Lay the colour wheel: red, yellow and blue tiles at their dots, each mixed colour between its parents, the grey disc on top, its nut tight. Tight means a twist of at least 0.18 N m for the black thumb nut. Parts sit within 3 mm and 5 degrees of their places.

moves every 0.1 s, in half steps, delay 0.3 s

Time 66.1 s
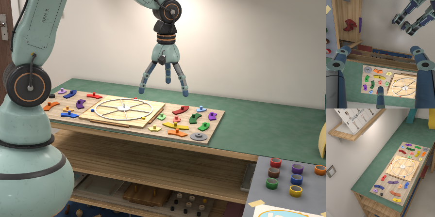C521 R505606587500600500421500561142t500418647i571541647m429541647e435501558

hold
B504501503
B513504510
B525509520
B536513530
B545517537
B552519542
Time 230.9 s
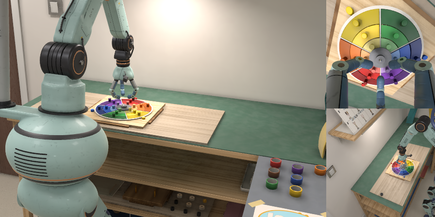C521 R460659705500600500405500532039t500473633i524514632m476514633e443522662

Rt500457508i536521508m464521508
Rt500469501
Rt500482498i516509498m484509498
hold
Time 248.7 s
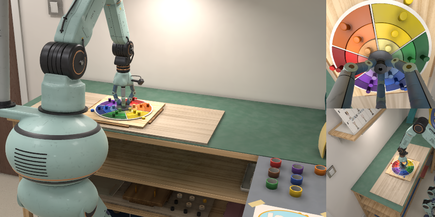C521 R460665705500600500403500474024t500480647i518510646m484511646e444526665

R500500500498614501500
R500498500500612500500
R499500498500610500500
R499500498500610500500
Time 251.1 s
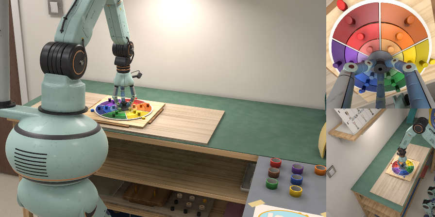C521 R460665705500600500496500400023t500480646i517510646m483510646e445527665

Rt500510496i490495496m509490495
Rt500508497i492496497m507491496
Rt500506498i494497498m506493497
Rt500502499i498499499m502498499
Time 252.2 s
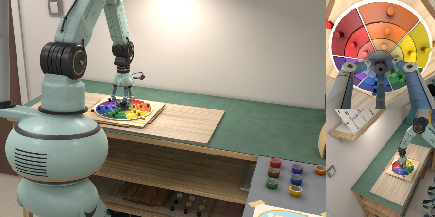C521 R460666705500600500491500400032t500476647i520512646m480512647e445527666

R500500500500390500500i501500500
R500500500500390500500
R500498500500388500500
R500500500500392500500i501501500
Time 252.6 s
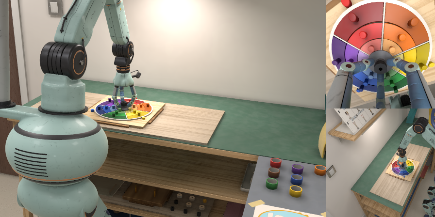C521 R459666705500600500545500411034t500475647i521512646m478513647e445527665

R500500500500388500500
R500500500500388500500
R500498500500390500500
R500500500500388500500
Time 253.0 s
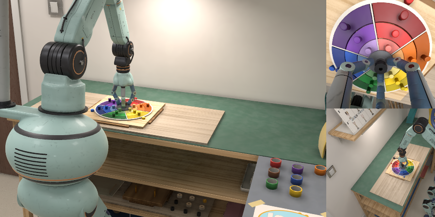C521 R459666705500600500597500475035t500474647i522513646m478513647e445527665

R500500500500388500500
R500500500500390500500
R500500500500390500500
R500500500500390500500
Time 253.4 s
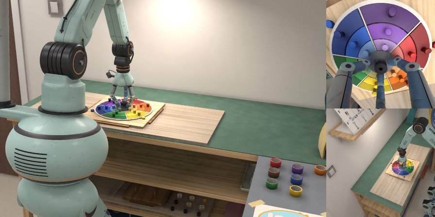C521 R459665705500600500582500557036t500474647i522513647m478513647e444527665

R501498502500390500500
R501498502499390498500
R500500500499388498500
R500500500498388501500
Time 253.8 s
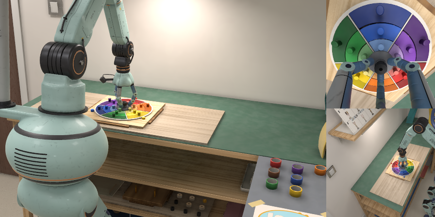C521 R460665705500600500513500599036t500474647i522513647m478513647e445527665

R500500500498388501500
R500500500500392500500
R499500498500392500500
R500500500500390500500
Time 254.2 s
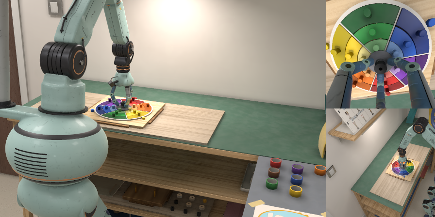C521 R460665705500600500433500574036t500474647i522513647m478513647e445527665

R500500500500388500500
R500500500500390500500
R500498500500390500500
R500498500500396500500
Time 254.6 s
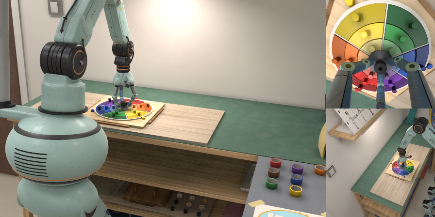C521 R460665705500600500400500500036t500474647i522513647m478513647e445527665

R500500500500414500500
R500500500500444500500
R500500500500472500500
R500500500500492500500
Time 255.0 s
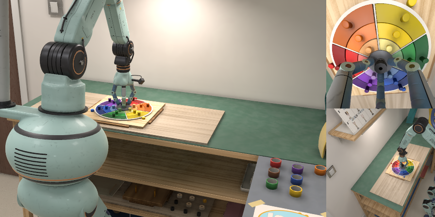C521 R460665705500600500435500424036t500474647i522513647m478513647e444527665

hold
hold
Rt500506500i496497500m505497500
R500502500
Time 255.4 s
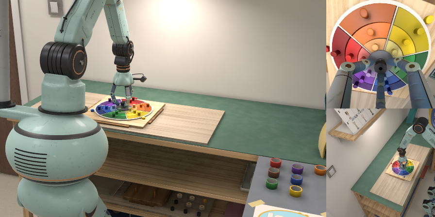C521 R460665705500600500445500416036t500474647i522513647m478513647e444527665

Rt500506500i496497500m505497500
Rt500501500i496498500m505497500
Ri496498500m501499499
R499502498500502500500t500505498i497498498m504497498
R500502500500520500500t500510496i492496496m509495495
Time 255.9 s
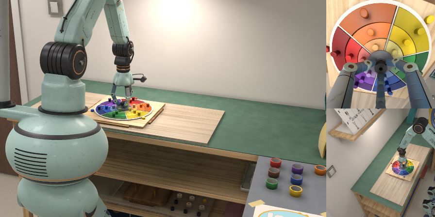C521 R460665705500600500445500416026t500479647i519511647m482511647e444527665

R500500500500542500500t500511496i491495495m511494495
R500500500500572500500
R499500498500598500500t500509496
R499500498500610500500i489495495m510493495
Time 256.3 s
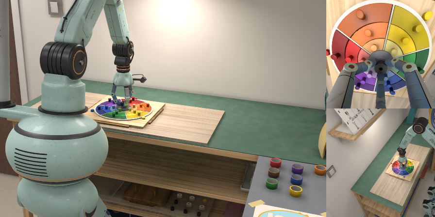C521 R460665705500600500433500426024t500480647i518510646m483510647e445527665

R499500498500612500500t500510495i488495494m511492494
R498500501500612500500t500512495i487494494m512491494
R498500501500610500500i486494494m513491493
R498498501500610500500
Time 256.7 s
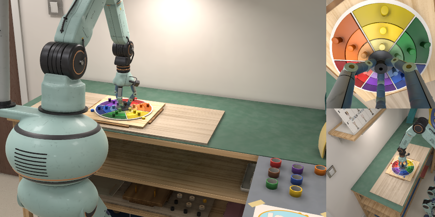C521 R460665705500600500400500496024t500480647i518509646m483510646e445527665

R498500501500610500500i486495494
R498500501500612500500
R498500501500612500500
R498500501500610500500
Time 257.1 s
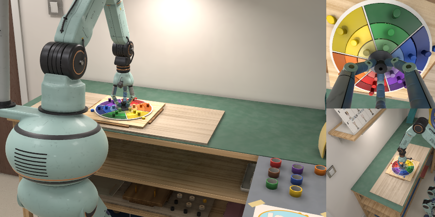C521 R460665705500600500430500572023t500480647i518509646m483510646e445527666

R498500501500610500500
R498500501502610499500
R498500501502610499500
R501500502501610502500
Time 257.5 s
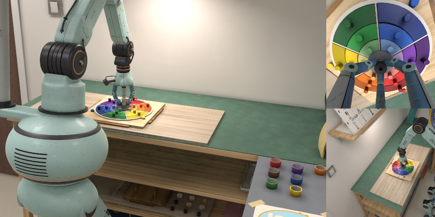C521 R460665705500600499508501600023t500480647i517509646m483510646e445527666

R501500502501610502500
R501500502500612500500
R501500502500610500500
R500500500500612500500
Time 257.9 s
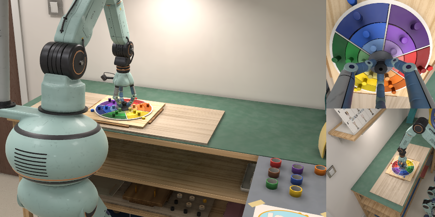C521 R459665705500600500580500560023t500480647i517510646m483510647e445527665

R500500500500612500500
R500500500500608500500
R500500500500610500500m513490493
R500500500499610498500
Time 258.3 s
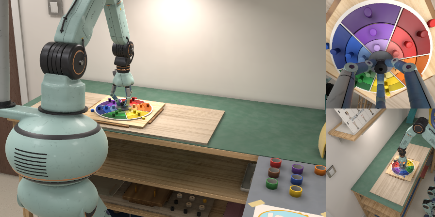C521 R459666705500600500598500480023t500481647i517510646m483510647e445527666

R500500500499610498500
R500500500500610500500
R500500500500606500500
R499500498500582500500
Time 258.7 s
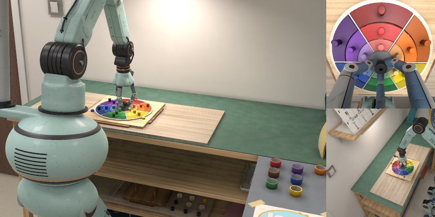C521 R459666705500600500550500414023t500481647i517510646m483510647e445527666

R499500498500556500500
R499500498500528500500
hold
hold
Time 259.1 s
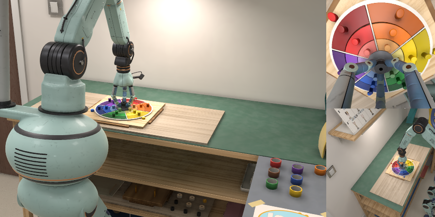C521 R460666705500600500490500401023t500481647i517510646m483510646e445527666

Rt500509496i490495495m510493495
R500502500t500503499i497498499m503497499
Rt500499500i501501500m499501500
R500502500500496500500t500497500i503502500m497502500
R500502500500480500500t500495500i504503500m496502500
R499500498500458500500t500495500i505503500m495503500
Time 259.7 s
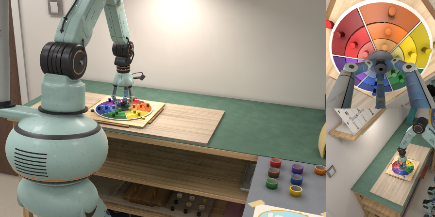C521 R460666705500600500486500401025t500479647i518510646m482510647e445527666

R500500500500428500500i502502500m497502500
R500500500500402500500
R500500500500392500500
R500500500500390500500
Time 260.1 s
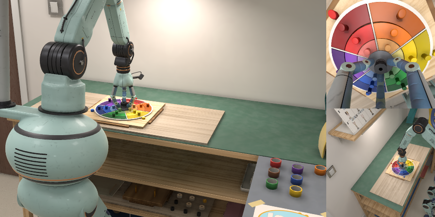C521 R459666705500600500518500402036t500474647i523513646m477513647e445527666

R500500500500390500500
R500500500500388500500
R500498500500390500500
R500498500500392500500
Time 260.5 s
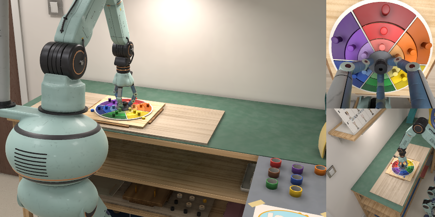C521 R459666705500600500585500448037t500473647i522513646m477513647e445527666

R500500500500392500500
R501500502500392500500
R501500502500390500500
R500500500500388500500
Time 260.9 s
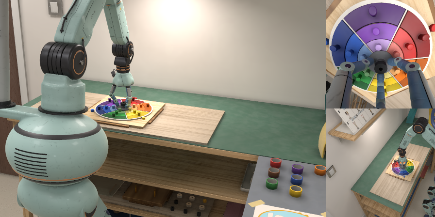C521 R459666705500600500596500528037t500473647i522514646m477513647e444527666

R499500498500388500500
R500498500500390500500
R501498502498390501500
R501500502500390500500
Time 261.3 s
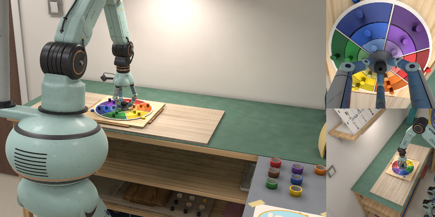C521 R460666705500600500542500591037t500473647i522514646m477513647e445527665

R500500500500390500500
R499500498500390500500
R500500500500388500500
R500500500499392498500
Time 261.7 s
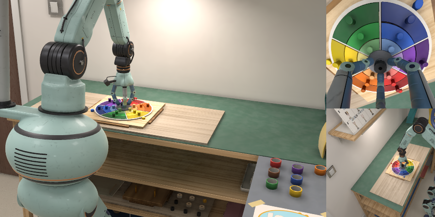C521 R460665705500600500451500587037t500473647i522514646m477513647e445527665

R500500500500392500500
R500500500500388500500
R500498500500390500500
R499498498500390500500
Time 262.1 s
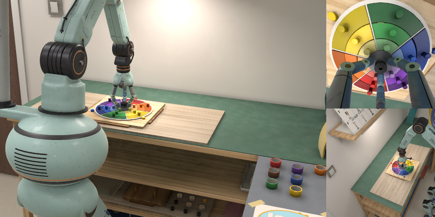C521 R460665705500600500405500531037t500473647i522514646m477513647e445527665

R500500500500388500500
R500500500500396500500
R500500500500418500500
R500500500500442500500
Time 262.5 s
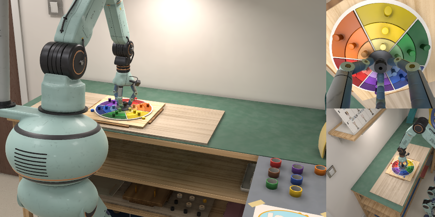C521 R460665705500600500414500450037t500473647i522514646m477513647e445527665

R500500500500470500500
hold
hold
Rt500506500i496497500m505497500
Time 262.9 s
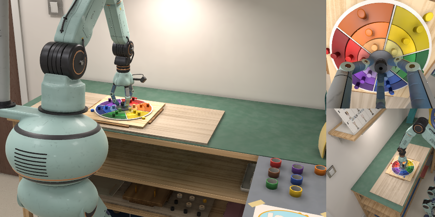C521 R460665705500600500445500416037t500473647i522514646m477513647e445527665

R500502500
Rt500506500m505497500
Rt500506500i496498500m505497500
Rt500501499i496498500m501500499
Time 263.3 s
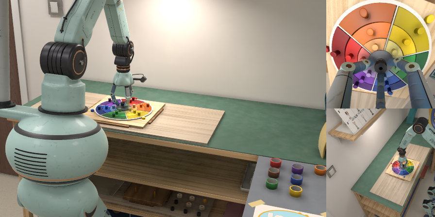C521 R460665705500600500445500417028t500479647i519511646m481511647e445527665

R500500500500502500500t500506497i494496497m507496496
R500500500500520500500t500516492i481489489m520488488
R500500500500542500500t500521489i476486484m525485484
R500500500500572500500i477487486m524485485
R500498500500598500500i477487486
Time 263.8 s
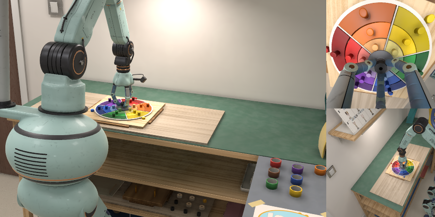C521 R460665705500600500443500418024t500480647i518510647m482511646e445527666

R500498500500608500500t500521489i476486484m524484484
R499500498500610500500t500523487i473485481m527483481
R499498498500610500500t500526485i470483478m529481478
R499498498500610500500t500527484i469483477m531481476
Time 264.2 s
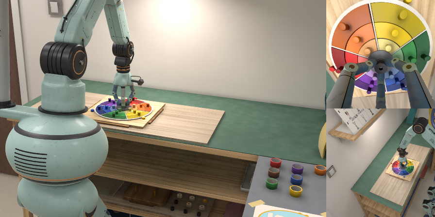C521 R460666705500600500406500466022t500481646i517510646m484510646e445527666

R499498498500612500500
R497498500500610500500
R498500501500610500500
R500498500500610500500
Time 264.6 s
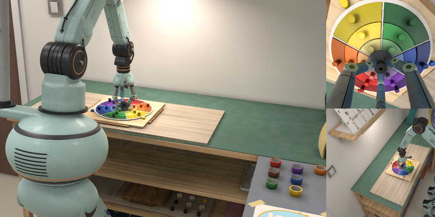C521 R460666705500600500418500557022t500482646i516510646m484510646e445527665

R500498500500612500500m530480477
R498500501500610500500
R498498501501610502500
R500498500501610502500
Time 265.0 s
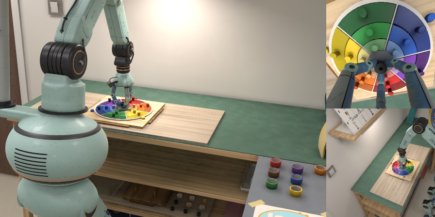C521 R460666705500600500477500597022t500482646i517510646m484511646e445527666

R500498500500610500500
R498498501500612500500
R501498502500610500500
R501498502500612500500
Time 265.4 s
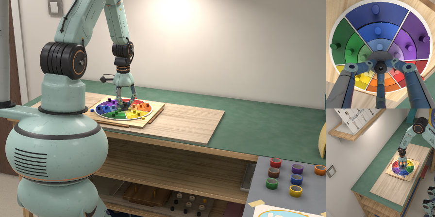C521 R460666705500600500566500575022t500482646i516510645m484510646e445527666

R501498502502610499500
R500500500502608499500
R500498500500608500500i471481478m530480477
R501498502500610500500
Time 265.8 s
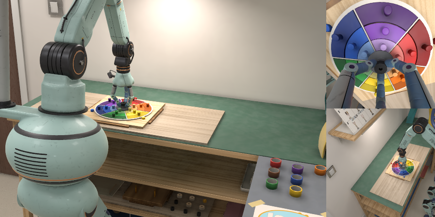C521 R459666705500600500599500510022t500482646i516510645m484510646e445527666

R501498502500612500500
R500498500500612500500
R500498500502610499500
R500498500502606499500
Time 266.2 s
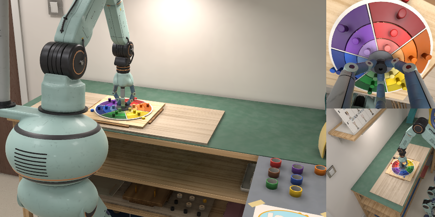C521 R459666705500600500566500425022t500482646i516510645m484510646e445527666

R500498500500582500500
R501498502500556500500
R501498502500530500500t500524487i473483481m527480480
Rt500520489i478485485m523483484
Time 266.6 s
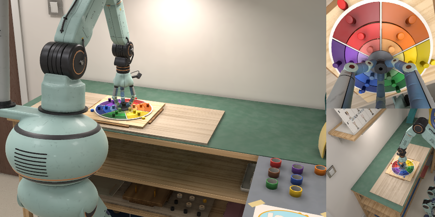C521 R459666705500600501504501400022t500482646i516510645m484510646e445527666

Rt500523487i475483482m526481481
Rt500526485i472482479m529480478
Rt500521489i477485484m524484484
R502500499t500507497i492494496m509494496
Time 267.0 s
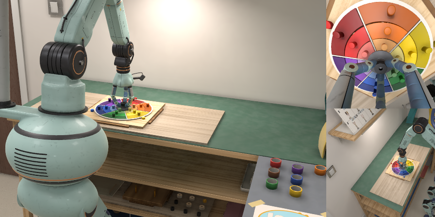C521 R459666705500600501485500401023t500481646i517510646m483510646e445527666

Rt500499500i501500500m499500500
Rt500497500i503502500m497501500
R501500502499496498500t500496500i504502500m496502500
R500502500499482498500
R500502500500460500500i501501500
R500500500500432500500t500498500i501500500
R500498500500408500500m499501500
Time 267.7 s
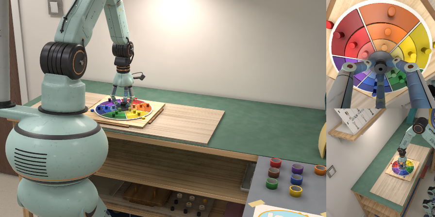C521 R460666705501600500491500400031t500477646i520512646m479512646e445527666

R500500500500400500500i502500501
R500500500500396500500t500499500
R500500500498396501500
R500500500498394501500
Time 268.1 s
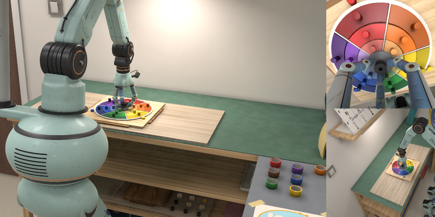C521 R460666705500600500552500414034t500475647i521512646m478513646e445527666

R500500500500394500500
R499500498500396500500i500501500
R499498498500396500500
R500498500500394500500
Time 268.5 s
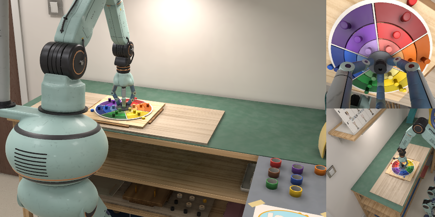C521 R460666705500600500598500478035t500474647i522512647m478513646e445527666

R501500502500396500500
R500500500500398500500
R500500500500398500500
R500500500500396500500
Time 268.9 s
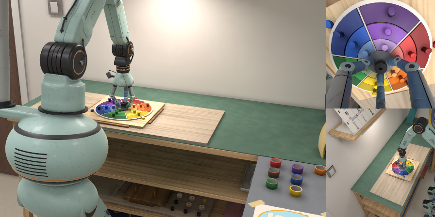C521 R460666705500600500584500555036t500474647i522513647m478513646e445527666

R500500500500394500500
R500498500500396500500
R501498502500394500500
R501500502500394500500
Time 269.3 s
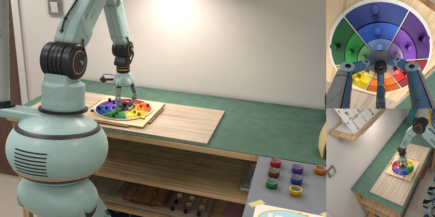C521 R460666705500600500511500599036t500474647i522513647m478513646e445527665

R500500500499394498500
R499500498499400498500
R499500498500420500500
R500500500500448500500
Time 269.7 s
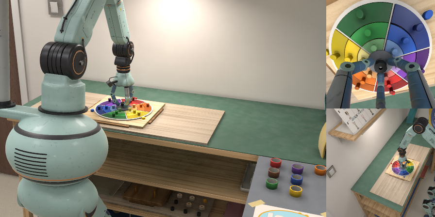C521 R460665705500600500444500583036t500474647i522513647m478513646e445527665

R501500502500474500500
hold
R500500500500498500500
hold
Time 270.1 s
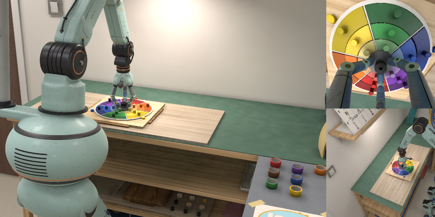C521 R460665705500600500414500551036t500474647i522513647m478513646e445527665

hold
Rt500505500i496497500m504498500
R500502500
Rt500505500i496497500m504498500
Rt500505500i495497500m504497500
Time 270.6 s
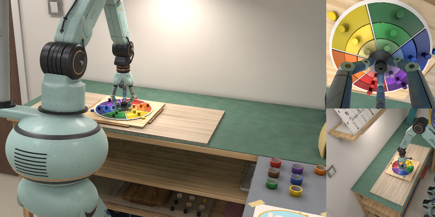C521 R460665705500600500414500551034t500475647i522513647m478513647e445527665

Rt500499500i499500500m504497500
R500500500500502500500m502499500
R500502500500514500500t500512495i486492493m512493494
R500502500500528500500t500521491i476486486m522487486
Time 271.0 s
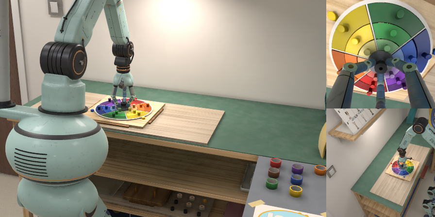C521 R460666705500600500414500551026t500479647i519511647m482510647e445527666

R500500500500546500500t500518492
R498500501500562500500t500519490i474487484m523486484
R498500501500572500500
R500498500500572500500t500520490i473487483m524485484
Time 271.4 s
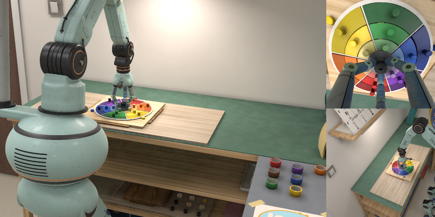C521 R460666705500600500426500567022t500481646i518509647m484510646e445527666

R498498501500572500500t500523488i470486480m527483481
R498498501500570500500t500525486i467484477m529481478
R501498502500572500500t500523487i470486480m527483480
R501498502500570500500t500525485i468485477m530482477
